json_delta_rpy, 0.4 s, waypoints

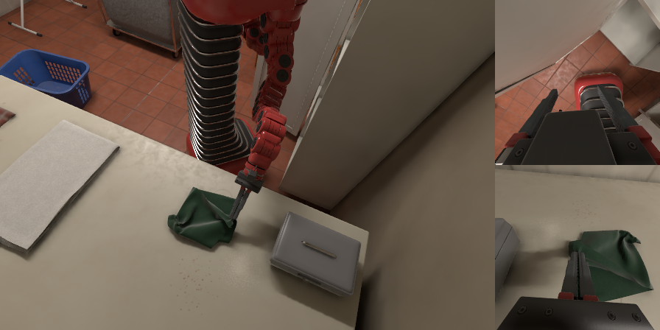R -287 -772 963, -58 -50 -65, -66 75 0, 2. L 407 169 745, 0 0 -100, 0 -100 0, 80. Camera -451 -1032 1750, 29 45 -84, 92 -38 12

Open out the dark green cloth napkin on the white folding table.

{"right": {"position": {"x": -32.9, "y": 112.7, "z": 94.2}, "rotation": {"roll": -7.3, "pitch": 8.1, "yaw": -9.8}, "grip": 0.04}, "left": {"position": {"x": -0.2, "y": 0.2, "z": 0.0}, "rotation": {"roll": -0.1, "pitch": 0.0, "yaw": 0.0}}}
